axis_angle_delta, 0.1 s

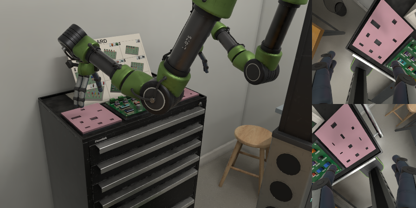R 498 -267 148, 0 1 -100, -60 -80 0, 126, tips 0 -75 145, 12 73 147, -12 74 146. L 568 266 148, 0 0 -100, 38 -92 0, 126, tips 0 75 146, 12 -74 147, -12 -74 147. Base. Camera -286 844 593, 61 -67 -43, -73 -68 3

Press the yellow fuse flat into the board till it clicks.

right position: 0.0 -0.2 0.1; rotation: -0.76 0.18 -0.62 0.3; thumb: 0.0 -0.1 0.0; index: 0.0 0.0 0.1; middle: 0.0 0.0 0.0
left position: 0.0 0.0 0.0; thumb: 0.0 0.0 0.0; index: 0.0 0.0 0.0; middle: 0.0 0.0 0.0
base: 0.0 0.0 0.0
